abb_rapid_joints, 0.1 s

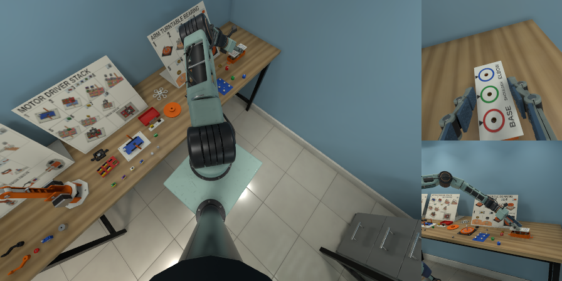R joints 42 79 -24 53 -51 24 -82, 400 -735 77, -9 -79 -60, -100 9 3, 57. Torso joints 405. Base. Camera -45 92 735, 23 -28 -93, -78 -63 0
MoveAbsJ [41.7,79.4,-24.1,53.1,-51.0,24.1,-81.9], vmax, fine, tool0;
g_MoveTo 56.7;
Set_torso [404.7];
Set_base [0.0,0.0,0.0];

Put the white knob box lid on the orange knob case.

MoveAbsJ [42.6,81.0,-22.9,50.0,-50.7,25.1,-83.5], vmax, fine, tool0;
g_MoveTo 45.4;
Set_base [-0.1,0.0,0.0];
